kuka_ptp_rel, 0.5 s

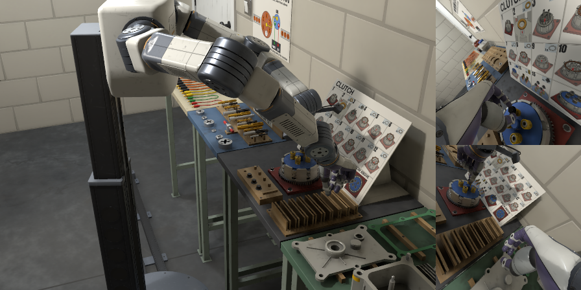R joints 103 51 -144 90 -39 13 129, 567 -297 1021, 1 0 -100, 71 70 1, 10, tips 15 34 124, 23 59 125, 6 59 126, -10 40 66, -21 39 59. L joints 64 1 -90 64 51 -111 154, 540 41 980, 0 -1 -100, 0 -100 1, 4, tips 15 -33 124, 16 -61 125, 7 -43 74, -10 -40 66, -21 -39 59. Torso joints 900. Base. Camera 291 -1412 1746, -2 89 -46, 100 1 -2

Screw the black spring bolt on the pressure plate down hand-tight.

R: PTP_REL {A1 0.22, A2 0.04, A3 -0.09, A4 0.07, A5 -0.01, A6 0.11, A7 0.07}
L: PTP_REL {A1 3.15, A2 4.83, A3 -7.46, A4 12.14, A5 -3.71, A6 6.79, A7 -12.51}
L: GRIP(0.0)
L: SET_thumb({thumb_x 2.2, thumb_y -15.2, thumb_z -5.7})
L: SET_index({index_x 3.5, index_y 15.7, index_z -6.6})
L: SET_middle({middle_x 0.9, middle_y -0.1, middle_z -2.7})
L: SET_ring({ring_x 0.2, ring_y 0.3, ring_z -3.0})
L: SET_little({little_x -0.4, little_y 0.0, little_z -2.9})
SET_torso({t1 -1.3})
